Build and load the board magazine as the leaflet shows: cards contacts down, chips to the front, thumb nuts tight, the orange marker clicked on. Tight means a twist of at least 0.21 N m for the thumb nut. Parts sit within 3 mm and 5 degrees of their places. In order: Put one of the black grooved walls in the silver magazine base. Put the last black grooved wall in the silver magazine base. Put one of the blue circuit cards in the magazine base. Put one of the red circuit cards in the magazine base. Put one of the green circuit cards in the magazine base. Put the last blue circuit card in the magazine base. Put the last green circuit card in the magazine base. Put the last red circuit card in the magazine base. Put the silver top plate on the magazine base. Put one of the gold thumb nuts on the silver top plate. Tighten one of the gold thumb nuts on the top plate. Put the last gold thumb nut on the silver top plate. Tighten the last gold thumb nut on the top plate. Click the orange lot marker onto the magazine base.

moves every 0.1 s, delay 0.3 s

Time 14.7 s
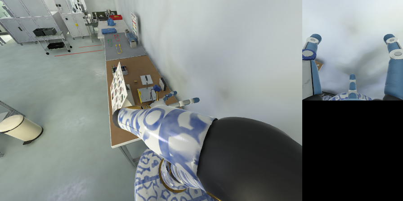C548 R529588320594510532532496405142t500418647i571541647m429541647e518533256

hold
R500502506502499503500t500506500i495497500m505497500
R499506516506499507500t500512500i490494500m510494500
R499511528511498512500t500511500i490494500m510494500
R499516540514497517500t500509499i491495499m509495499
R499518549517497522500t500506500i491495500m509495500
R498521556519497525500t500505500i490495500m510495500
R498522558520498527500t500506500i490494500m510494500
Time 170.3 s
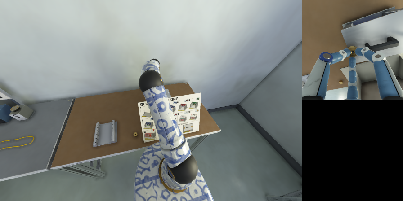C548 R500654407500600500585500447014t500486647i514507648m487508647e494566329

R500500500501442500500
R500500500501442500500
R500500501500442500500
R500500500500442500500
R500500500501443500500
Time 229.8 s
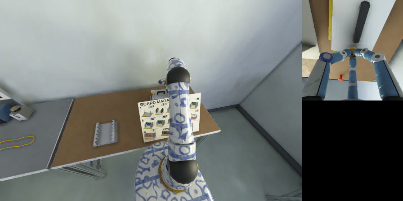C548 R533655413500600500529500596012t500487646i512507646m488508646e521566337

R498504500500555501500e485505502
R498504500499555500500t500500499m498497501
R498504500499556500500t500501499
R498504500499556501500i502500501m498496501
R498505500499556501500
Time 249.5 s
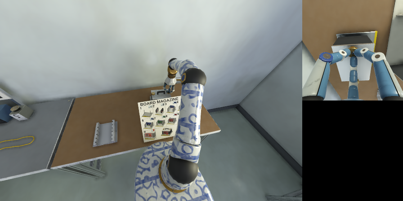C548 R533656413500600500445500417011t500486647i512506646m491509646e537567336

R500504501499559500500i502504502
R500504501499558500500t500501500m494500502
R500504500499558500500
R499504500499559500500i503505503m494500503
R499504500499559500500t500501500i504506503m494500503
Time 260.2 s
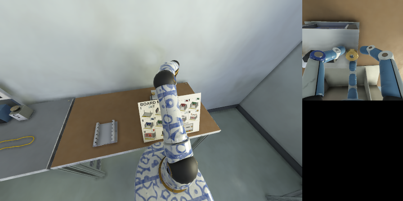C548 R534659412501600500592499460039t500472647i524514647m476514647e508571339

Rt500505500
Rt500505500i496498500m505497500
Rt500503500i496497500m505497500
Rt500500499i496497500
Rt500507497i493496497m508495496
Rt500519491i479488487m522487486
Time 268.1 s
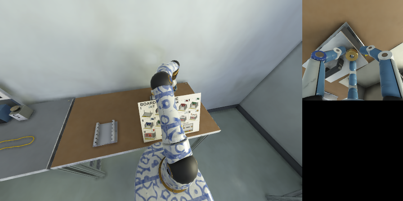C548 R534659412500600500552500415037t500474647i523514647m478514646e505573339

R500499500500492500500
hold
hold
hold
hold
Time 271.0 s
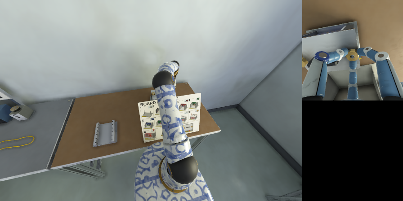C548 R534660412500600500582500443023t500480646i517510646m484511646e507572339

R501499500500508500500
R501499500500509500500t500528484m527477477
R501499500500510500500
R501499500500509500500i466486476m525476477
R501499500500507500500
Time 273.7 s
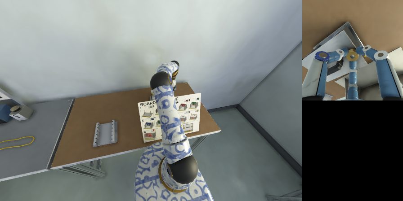C548 R534660412500600500554500416023t500480646i518506645m484510646e505573339

Rt500499500i502499500m501502500
Rt500499500i502500500m500502500
Rt500499499i502501499m499502499
Rt500498499i503501499m498502499
Rt500498499i502501500
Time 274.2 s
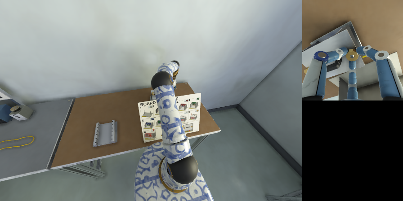C548 R534660412500600500564500423028t500477647i520507646m481511646e506573339

hold
Rt500499500i500502501m499501501
Ri500503501m498500501
Rt500499501i500503501m498500501
Ri500503501
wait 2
R500499500500483500500
R500499500501468500500
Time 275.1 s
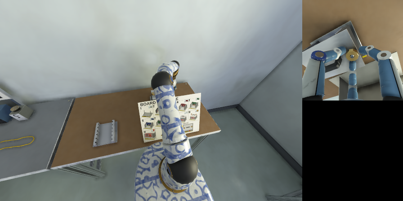C548 R534660412500600500564500423035t500474647i522512647m478513646e506573339

R501499500501475500500
hold
hold
R499500500500500500500
hold
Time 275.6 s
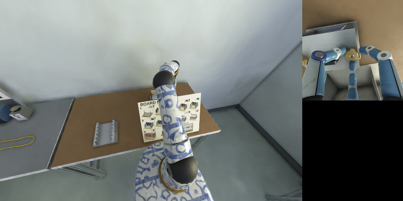C548 R534660412500600501584500446036t500474647i522513647m478513646e508572339

R500500500
Rt500503500i497498500m502499500
Rt500506500i495497500m504498500
hold
Rt500505500i496497500m504498500
Rt500502499i498499499m501500500
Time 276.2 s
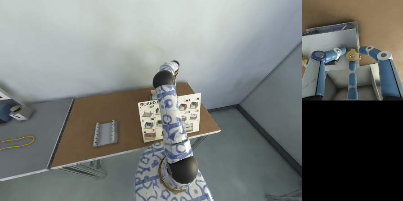C548 R534660412500600501585500447035t500474647i522513647m478513646e508572339

Rt500513494i484491492m514492493
Rt500524487i472484481m526485482
Rt500525486i470483479m528484480
Rt500519490i477486485m521488487
Rt500520489i477485484m522487486
Rt500521489i475484483m524486485
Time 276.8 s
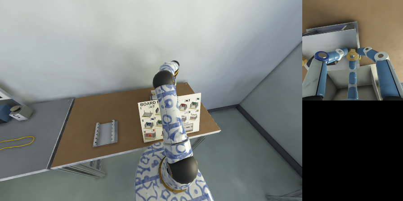C548 R534660412500600501585500447024t500479646i517510646m483510646e508572339

R500499499500501500500t500522488i475483482m524486484
R500499499500504500500
R500499499500508500500t500523488i473482481m526485483
R500499499499510500500i474483482m524485484
R500499500499511500500t500522488i474484482
R500499500500511500500i473485482m522484485
R500499500500511500500t500525486i469484478m525481481
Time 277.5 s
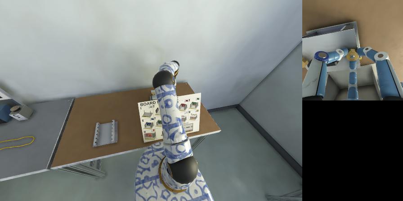C548 R534660412500600501581500442023t500480646i517509646m484511645e507572339

R501499500500511500500t500528484i466484475m527478478
R501499500500510500500t500530482i462483471m529476475
R501499500500506500500
Ri463485472m528474475
R500499499500501500500
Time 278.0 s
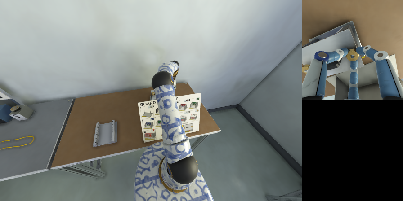C548 R534660412500600500568500427023t500480646i518507646m486513645e506573339

Ri464486473m527473475
R500499499500501500500
R500499499500504500500t500529483i463487474m526473476
R500499499500507500500
R500499499500506500500i463488473m525471475
hold
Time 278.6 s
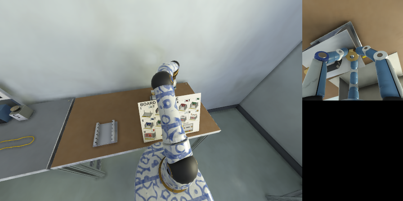C548 R534660412500600501564500423023t500480646i518506646m486513645e506573339

Ri463490474m524470476
hold
hold
R499499500499505500500i463492474m524469475
R499499500499508500500
R499499499500506500500t501529483m523468475
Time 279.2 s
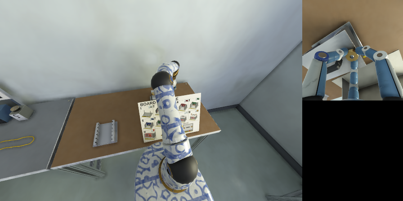C548 R534660412500600501559500419023t500480646i517505646m486513645e506573339

Rt501529483i462493475m523467475
hold
Rt501529482i461494474m526470474
R500499499500500500500
R500499499500494500500
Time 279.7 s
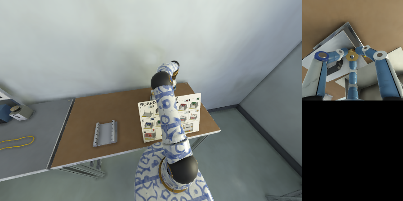C548 R534660412500600500554500416023t500480646i518505645m483510645e505573339

R500499499500488500500t501523488i468492480m525478481
R499499499500491500500t500508497i489497496m508492496
Rt500499500i501499500m501501500
R499499499500499500500t500499500i502499500m500502500
Rt500499499i501500499
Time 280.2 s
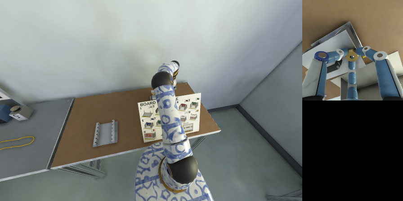C548 R534660412500600500563500422023t500480646i517507646m481508646e506573339

Rt500498499i501501499m499501499
Rt500497499i501501499m498501499
Ri501501500
Rt500499500
hold
Ri501502500m499500501
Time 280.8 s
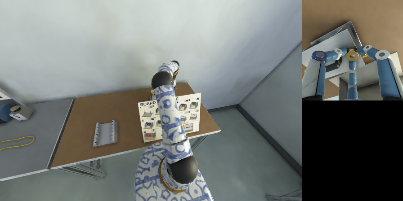C548 R534660412500600500564500423030t500476646i521507646m480511645e506573339

Rt500500501i501503500m499501501
Rt500499501i501504500m499501501
R500498500
R500489499
R500479499500499500500t500497500i503503500m497502500
R500476500500492500500t500493500i506504500m494504500
R500479502500483500500
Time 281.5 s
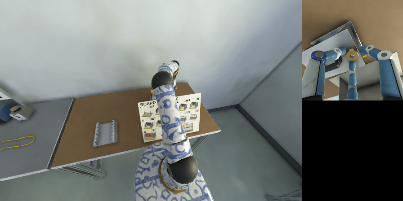C548 R534659412500600500564500423035t500474646i523512646m478512646e506573339

R499484503500475499500e503497499
R498488504500471499500e503499500
R496491504500469500500e505499500
R496493503500468500500
R495494502500468500500
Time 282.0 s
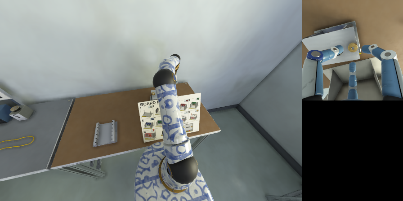C548 R534649413501600500583500444049t500467646i528516646m472516646e508569337

R493495501500468500500
R492497500500468500500
R491498498500468500500
R490499497500469500500
R490500496500469500500
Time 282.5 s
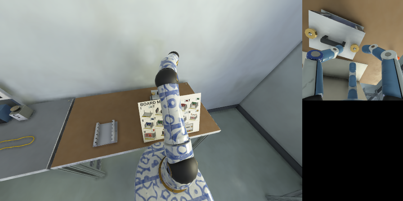C548 R531645414501600500600499500049t500467646i528516646m472516646e510568337

R489501496500468500500
R489501495500468500500
R489501495500468500500
R489501495500469500500
R490501497500469500500
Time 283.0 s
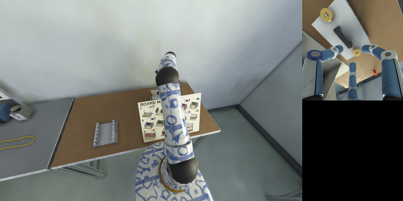C548 R525646413501600500583499556049t500467646i528516646m472516646e510565334

R490500497500468500500
R492501498500468500500
R493501499500469500500
R495501500500472500500
R496501500500475500500
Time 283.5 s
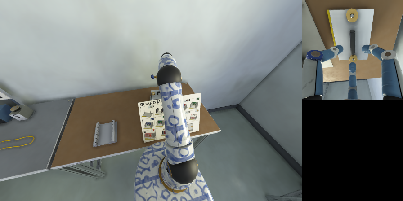C548 R520646411501600500538499592049t500467646i528516646m472516646e511562332

R498501500500481500500
R499501500500487500500
R499501500500493500500
hold
hold
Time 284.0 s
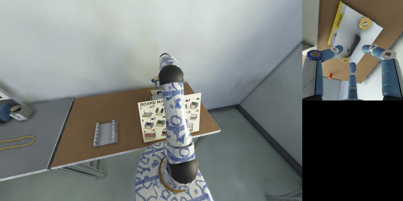C548 R517647411501600500494500600049t500467646i528516646m472516646e513561332

hold
R500507500
R500515501499500501500
R500519502
R501519502
R500517500
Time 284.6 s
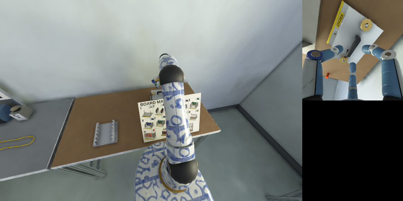C548 R517648411501600500490500599049t500467646i528516646m472516646e513562332

R500515500
R500509500
hold
hold
Rt500502500i498500500m502499500
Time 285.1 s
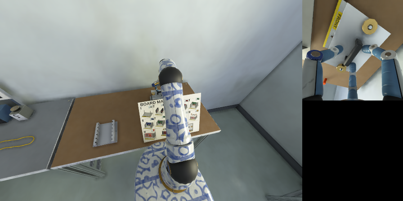C548 R517658411500600499490501599049t500467646i528516646m472516646e513565335

Rt500505500i496498500m504498500
hold
Rt500505500i497498500m504498500
Rt500505500i497498500m504498500
Rt500505500i497498500m504498500
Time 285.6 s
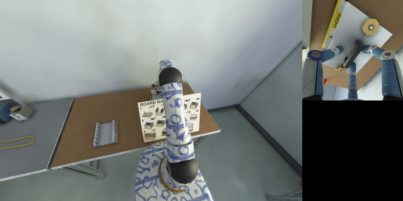C548 R517658411500600500490500599046t500469646i527516646m474516646e513566335

Rt500505500i497498500m504498500
Rt500505500i497498500m504497500
Rt500505500i497498500
Rt500505500i497498500m504497500
Rt500505500i497498500m504497500
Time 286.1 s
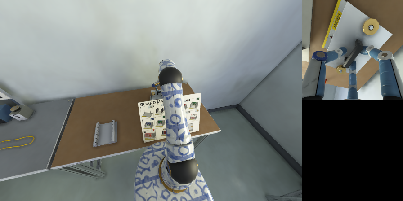C548 R517658411500600500490500599033t500477646i522513646m479513646e513565335

Rt500505500i496498500m504497500
Rt500505500m504497500
Rt500499500i496498500m505497500
Rt500499500i496497500m505496500
Ri496497500m506496499
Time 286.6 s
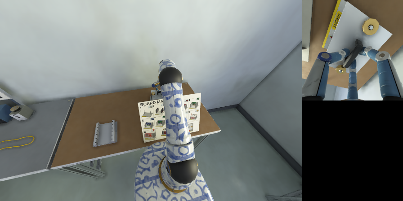C548 R517658411500600500490500599021t500485647i519511646m484510647e513566335

Ri495497500m506495499
Ri495496500m507495499
Ri494496499
Ri494495499m507494498
Ri494495499
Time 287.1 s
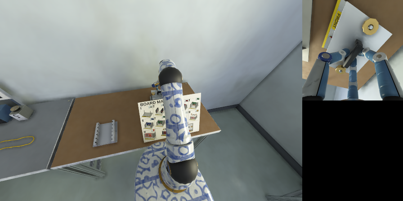C548 R517659411500600500490500599016t500484647i514509647m488508648e513566335

Ri494495499
Ri493494499
R500499498t500513494i484489489m517488488
Rt500524486i472482475m530480474
Rt500531479i465477462m537476461
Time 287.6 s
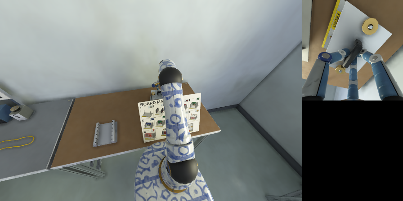C548 R517659411500600500490500599009t500484647i509507649m493507649e513566335

Rt500528480i466478464
Rt500528481m535478464
Ri467480466
hold
Rt500526482
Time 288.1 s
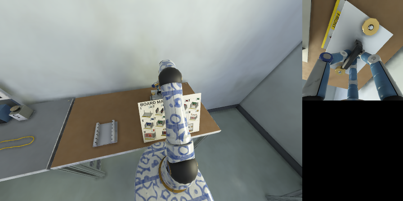C549 R517660411500600499490501599000t500489645i505504646m496504646e513566335

R500493498
R500488498
R500483498
R500477498
R500473499t500527481
R500474501502496500500
R500479501501491500500i468483468
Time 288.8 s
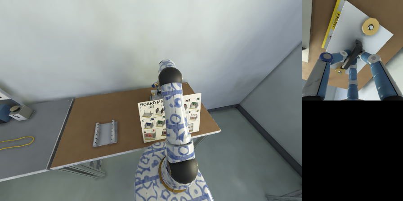C549 R517659410500600499490501599000t500488645i505504646m496504646e513566334

R501483500500489500500
R501485499500489500500
R500486499500488500500t500528480
R500486499500488500500
R500474499500488500500i467482467m534480464
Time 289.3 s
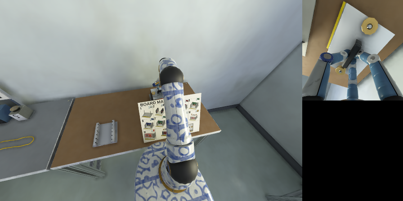C549 R517655411500600500478500598000t500488646i504502645m497502646e514564334

R500474500500488501500
R500479499501488501500
R500488498500488500500
R500488499500489499500
R500486499500489500500
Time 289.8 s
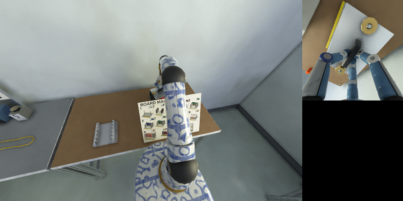C549 R517652412499600500457500590000t500487646i504502645m497502646e516564334

R500486499500488500500m535480463
R501487499500488500500
R500487499500488500500
R500486499500488500500i467481466
R500486499500488500500
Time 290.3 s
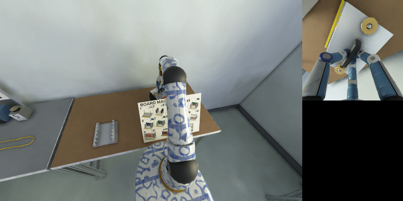C549 R517652413500600500438500579000t500486647i505503646m496502647e517564334

R500486498500489499500
R500486498500489499500
R500486499500488500500
R500486499500488500500
R500487499500488500500
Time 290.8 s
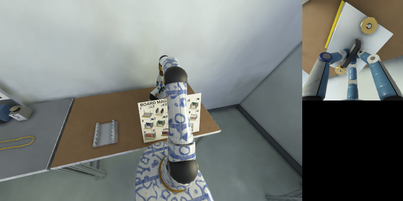C549 R517652414500600499423500564001t500485647i505503646m496503647e518565335

R500487498500488499500t500532478
R501486498500488499500
R500486499500489500500
R500486499500489500500
R500487499501488500500
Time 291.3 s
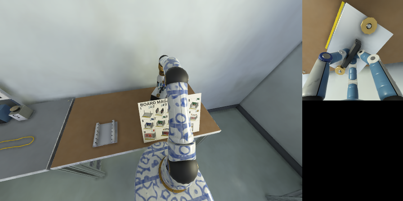C549 R517652414500600499411500545002t500484647i505503646m496503647e519566335

R500487499501488499500
R500487498500489499500
R500488498500490500500
R500491498500493500500
R500494498
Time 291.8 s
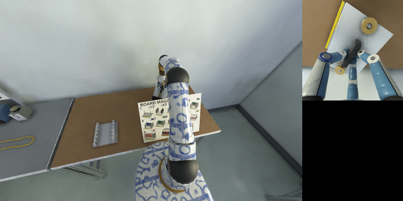C549 R516652415500600500403500524002t500485647i505503646m496503647e521567336

R500496498
R500496497
R500496497
R501496497
hold
